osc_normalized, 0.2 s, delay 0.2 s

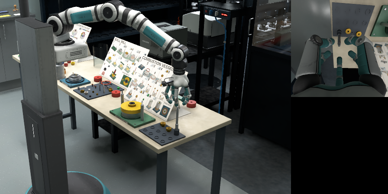R 357 -647 1051, 0 0 -100, 80 60 0, 54, tips 0 -35 147, 33 -11 147, 21 28 147, -21 28 147, -33 -11 147. Base. Camera -909 -1968 1855, 57 72 -40, 78 -62 1

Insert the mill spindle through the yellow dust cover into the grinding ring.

[-0.001, 0.001, -0.002, 0.000, 0.000, 0.000, 0.32, 0.000, 0.000, 0.000, 0.000, 0.000, 0.000, 0.000, 0.000, 0.000, 0.000, 0.000, 0.000, 0.000, 0.000, 0.000, 0.000, 0.000, 0.000]
